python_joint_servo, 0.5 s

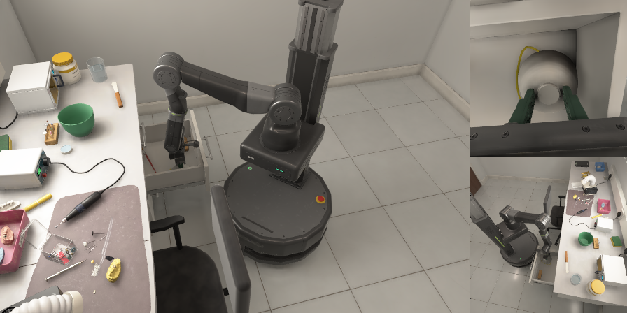R joints 65 81 86 0 13 -19, 194 -435 389, 0 0 -100, 71 71 0, 42. Torso joints 280. Camera 1064 375 1689, -60 -35 -72, -51 86 1
arm.servo_j([1.127, 1.418, 1.497, -0.007, 0.226, -0.337])
arm.gripper.move(0.042)
torso.move(0.280)

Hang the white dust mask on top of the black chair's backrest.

arm.servo_j([1.125, 1.418, 1.498, -0.003, 0.222, -0.339])
arm.gripper.move(0.036)
